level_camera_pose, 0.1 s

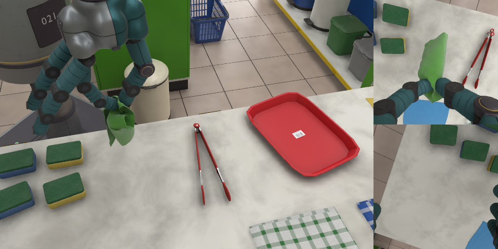R -491 523 300, 0 100 0, 79 0 62, 202, tips 0 -119 232, 37 116 235, 0 116 235, -37 116 235. L -143 497 552, 1 100 0, 90 -1 43, 0, tips 0 13 232, 37 -164 206, 0 -15 235, -37 -163 206. Camera 797, 0 72 69, 100 0 0
R377631325500600500579500562202t500500500i500500500m500500500r500500500 L464624388501600500590499543000t500500500i500500500m500500500r500500500

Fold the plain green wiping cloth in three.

R376630326500600500579500562202 L464618388500600500590500543000t500474486m500540479r500500499
